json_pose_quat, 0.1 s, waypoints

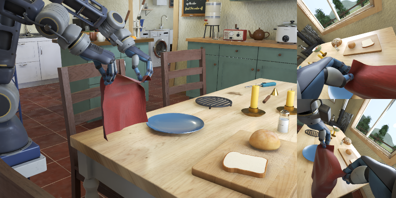R 454 366 250, -19 30 -93, 72 69 8, 0, tips 4 40 103, 17 37 104, 3 45 108, -10 38 103. L 421 532 218, 22 -22 -95, -64 -76 3, 0, tips 15 -37 102, 19 -47 105, 4 -48 105, -10 -42 102. Camera 1144 -126 423, -70 66 -27, 69 72 0
{"right": {"position": [0.454, 0.366, 0.250], "rotation": [0.148, -0.379, -0.907, -0.105], "gripper": 0.000, "thumb": [0.004, 0.040, 0.103], "index": [0.017, 0.037, 0.104], "middle": [0.003, 0.045, 0.108], "ring": [-0.010, 0.038, 0.103]}, "left": {"position": [0.421, 0.532, 0.218], "rotation": [0.066, 0.928, -0.337, 0.143], "gripper": 0.000, "thumb": [0.015, -0.037, 0.102], "index": [0.019, -0.047, 0.105], "middle": [0.004, -0.048, 0.105], "ring": [-0.010, -0.042, 0.102]}}

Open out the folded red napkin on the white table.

{"right": {"position": [0.451, 0.366, 0.254], "rotation": [0.147, -0.379, -0.908, -0.105], "thumb": [0.017, 0.068, 0.086], "index": [0.015, 0.022, 0.094], "middle": [0.005, 0.028, 0.099]}, "left": {"position": [0.421, 0.532, 0.214], "rotation": [0.064, 0.932, -0.326, 0.145], "thumb": [0.016, -0.060, 0.089], "index": [0.017, -0.030, 0.097], "middle": [0.004, -0.040, 0.101], "ring": [-0.010, -0.043, 0.102]}}
